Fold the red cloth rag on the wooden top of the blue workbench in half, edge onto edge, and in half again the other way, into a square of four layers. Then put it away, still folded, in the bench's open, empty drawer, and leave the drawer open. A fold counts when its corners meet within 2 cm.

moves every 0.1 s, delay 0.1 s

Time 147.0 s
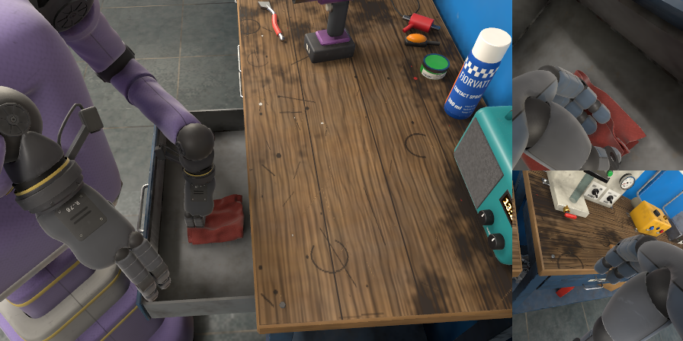C554 R459618306499600500575501434083t517489604i526592607m507592607e400575257 L462709379499592540498460592024t517480605i526440606m507440606e418655436

hold
L499501501i500497501m500497501
hold
L499500501
L499495503i500496501m500496501e498500500
L500489506
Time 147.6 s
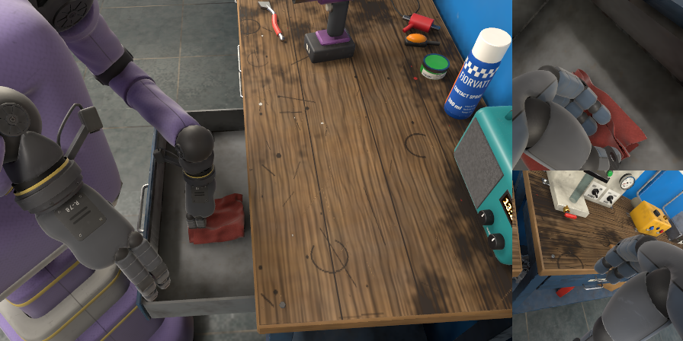C554 R459618306499600500575501434083t517489604i526592607m507592607e400575257 L462709379498591541495459591024t517480605i526440606m507440606e417655436

L503489511i500498501
L506492516i500501500m500501500
L507496519
L507499518
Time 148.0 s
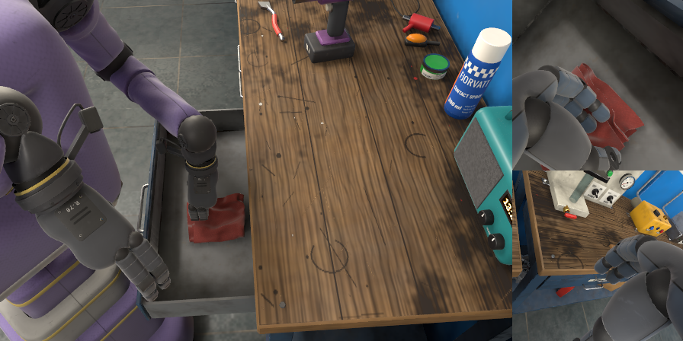C554 R459618306499600500575501434083t517489604i526592607m507592607e400575257 L465705384498591541496459591027t517480605i526438607m507438607e418652440

L503502512
L498504506
L494504503
L493503501
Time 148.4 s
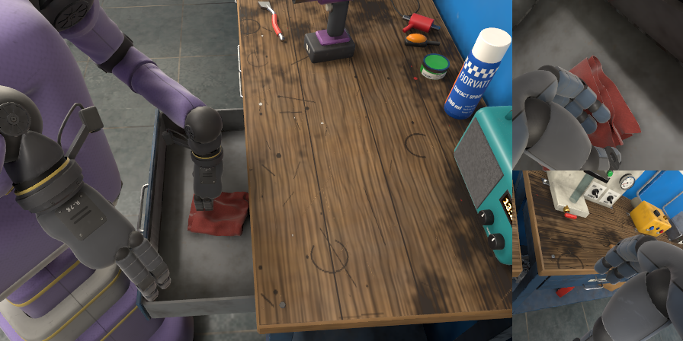C554 R459618306499600500575501434083t517489604i526592607m507592607e400575257 L466707389498591541496459591026t517480605i526439607m507439607e417651442

L493502499
L494502499
L495503499
L496504500
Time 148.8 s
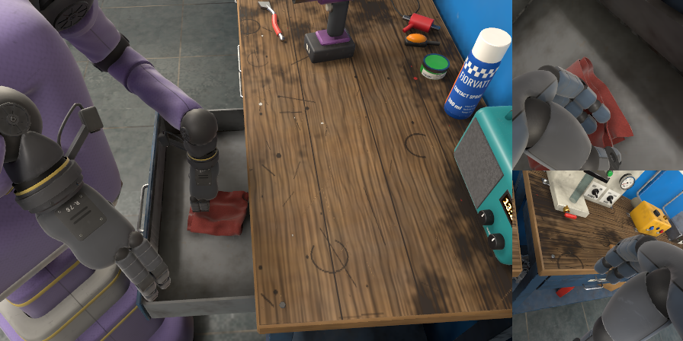C554 R459618306499600500575501434083t517489604i526592607m507592607e400575257 L463708389498591541496459591026t517480605i526439607m507439607e416651442

L497503500
hold
hold
L498493501i500497501m500497501
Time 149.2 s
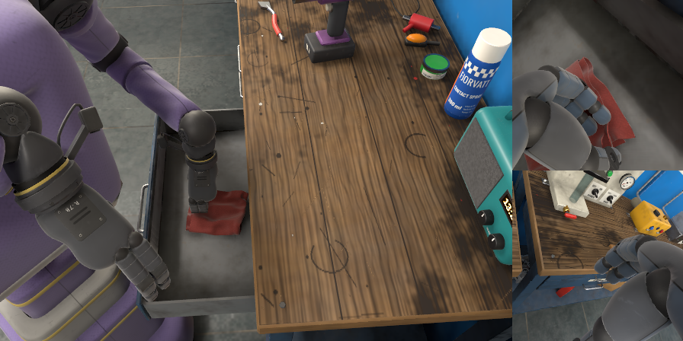C554 R459618306499600500575501434083t517489604i526592607m507592607e400575257 L463709388498591541496459591023t517480605i526441606m507441606e415651442

L498485502
L499480502e501499502
L500480503
L504485511i500501500m500501500
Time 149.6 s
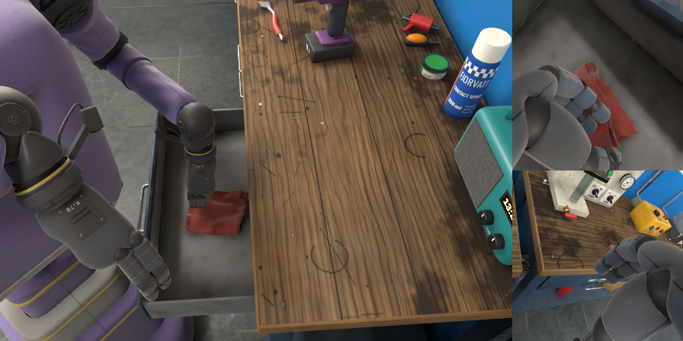C554 R459618306499600500575501434083t517489604i526592607m507592607e400575257 L463702389498591541496459591026t517480605i526438607m507438607e415650443

L508490520
L509494523
L507496521
L504497513
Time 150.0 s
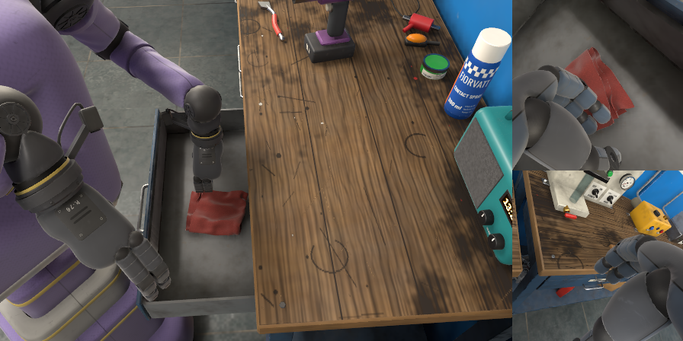C554 R459618307499600500575501434083t517489604i526592607m507592607e400575257 L467699398498591541496459591025t517480605i526439607m507439607e416646449

hold
hold
hold
L505504495
L511509490
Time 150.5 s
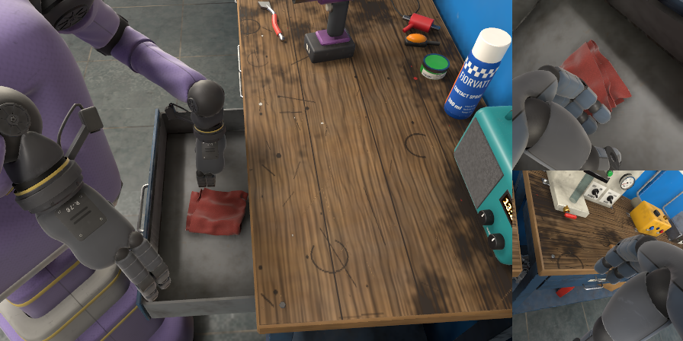C554 R459618306499600500575501434083t517489604i526592607m507592607e400575257 L467699399498591541496459591025t517480605i526439607m507439607e417646449

L512510489
L509510491
L503510495
L498509498
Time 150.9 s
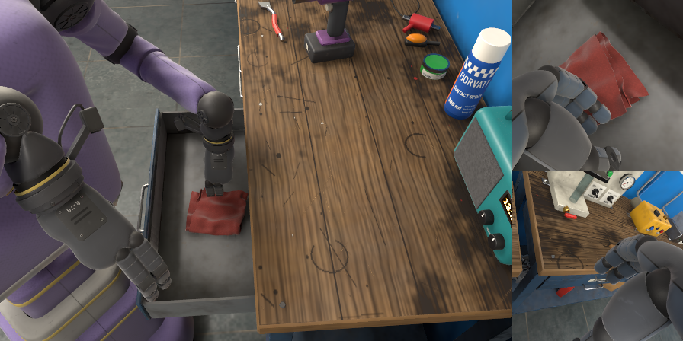C554 R459618306499600500575501434083t517489604i526592607m507592607e400575257 L472705395498591541496459591025t517480605i526439607m507439607e421649445

L494505500e493503496
L491502500e491501498
L490501500
L490501501
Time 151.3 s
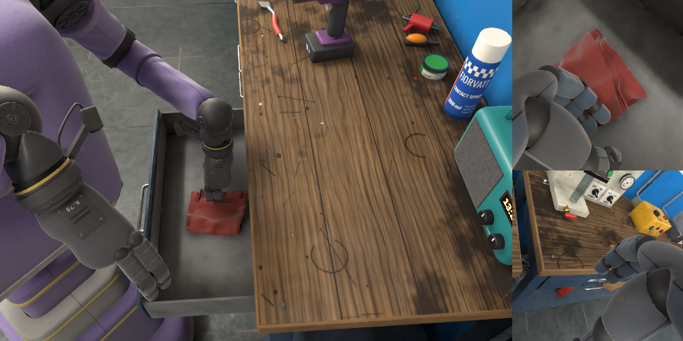C554 R459618306499600500575501434083t517489604i526592607m507592607e400575257 L470707395498591541496459591025t517480605i526439607m507439607e419649444

L490500501
L491500501
L491500501
L491499501
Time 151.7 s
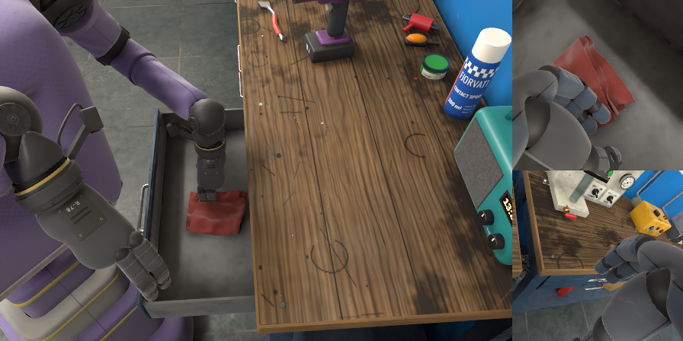C554 R459618306499600500575501434083t517489604i526592607m507592607e400575257 L466708395498591541496459591025t517480605i526439607m507439607e415648445

L494499500
hold
hold
hold
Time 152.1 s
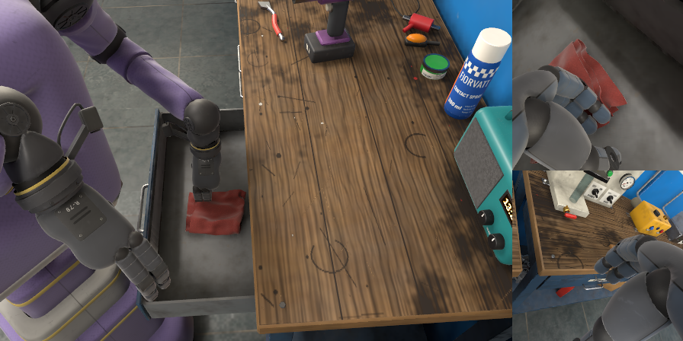C554 R459618306499600500575501434083t517489604i526592607m507592607e400575257 L465708395498591541496459591025t517480605i526439607m507439607e414648446

L497498501t500507500i500493500m500493500
L494497501
L493497500t500506500i500494500m500494500
L493495499
L495490500
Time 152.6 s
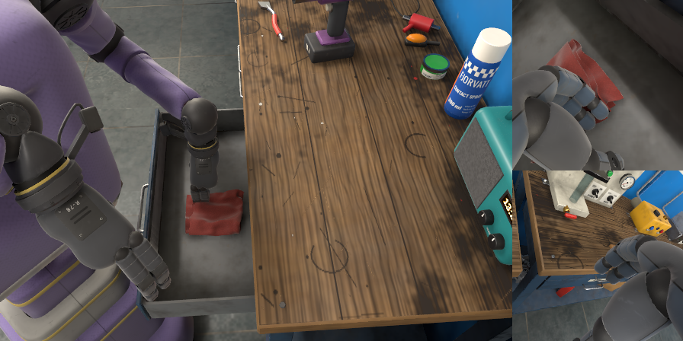C554 R459618306499600500575501434083t517489604i526592607m507592607e400575257 L463707396498591541496459591038t517487605i526433607m507433607e413647446

L496486500
L497487499499502500500
L497491499498505501500
L498495498496509501500
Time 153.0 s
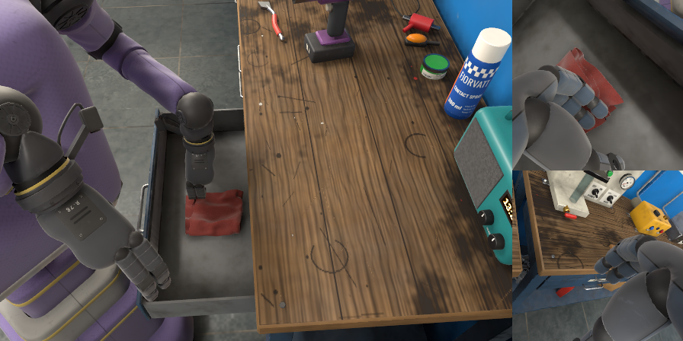C554 R459618306499600500575501434083t517489604i526592607m507592607e400575257 L462703395498591541497459591040t517487605i526432607m507432607e412646448

L498497497494513501500
L497498497493515502500
L496498497493516502500e509495506
L496498497493516502500
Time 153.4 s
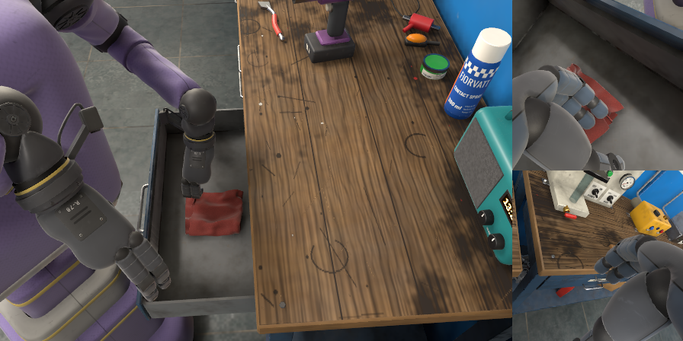C554 R459618306499600500575501434083t517489604i526592607m507592607e400575257 L461702394503595532517468593040t517487605i526432607m507432607e417643451

L497498497493516502500
L497498497493516502500
L498498496492515502500
L498498496492515503500
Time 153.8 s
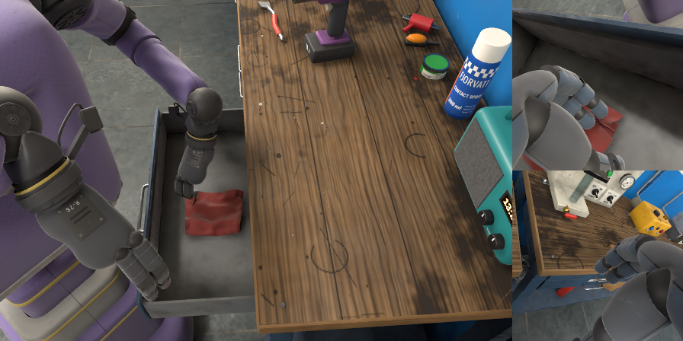C554 R459618306499600500575501434083t517489604i526592607m507592607e400575257 L460702392506598520540479589040t517487605i526432607m507432607e422641454

L497498497493516503500
L498499498494516502500
L498501498494516503500
L498503498495516503500e516502496
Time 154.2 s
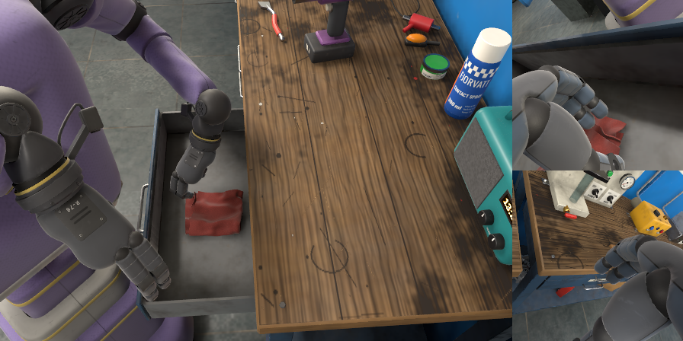C554 R459618306499600500575501434083t517489604i526592607m507592607e400575257 L460702391506600508560490579040t517487605i526432607m507432607e428640455

L499504499496516504500
L499504500496516504500
L499504500497515503500
L499503500498512503500
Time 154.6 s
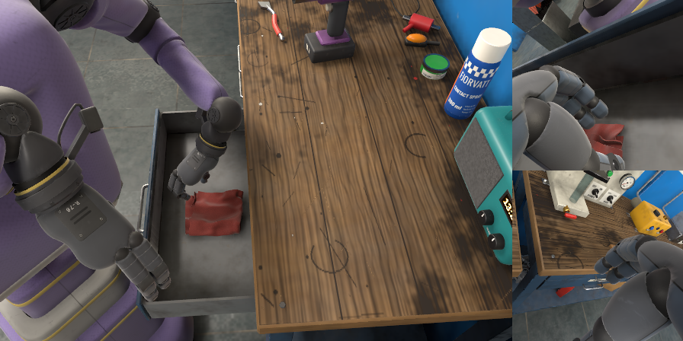C554 R459618306499600500575501434083t517489604i526592607m507592607e400575257 L459704390501600501578499563040t517487605i526432607m507432607e435640453

L500502500498508502500
L499500500499504501500
hold
hold
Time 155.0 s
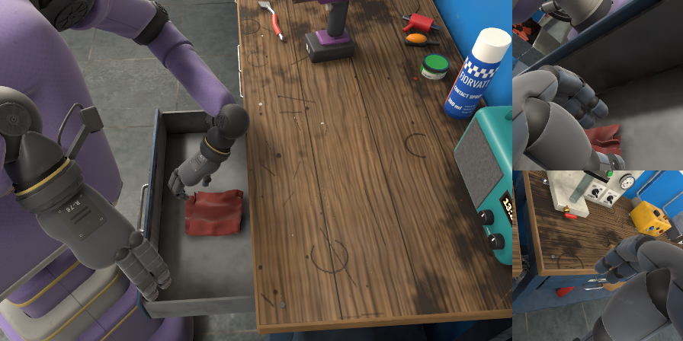C554 R459618306499600500575501434083t517489604i526592607m507592607e400575257 L459705390498600499584503554040t517487605i526432607m507432607e438641452

hold
L501498498500496500500
L503497497500491500500
L504496497500487500500
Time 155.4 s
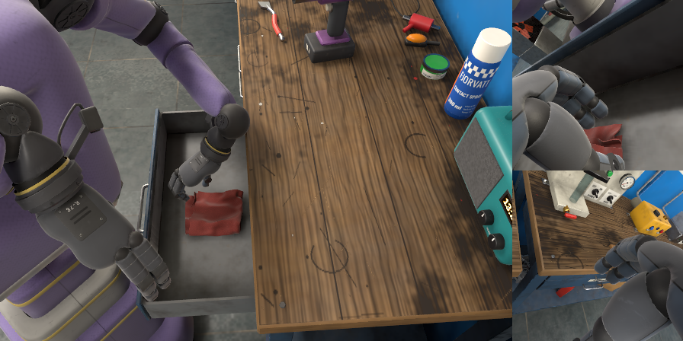C554 R459618306499600500575501434083t517489604i526592607m507592607e400575257 L460705389498600499580503559040t517487605i526432607m507432607e437641452

L505495496500484500500
L505494495500483500500
L505494495500483500500e486505498
L506495495500483499500
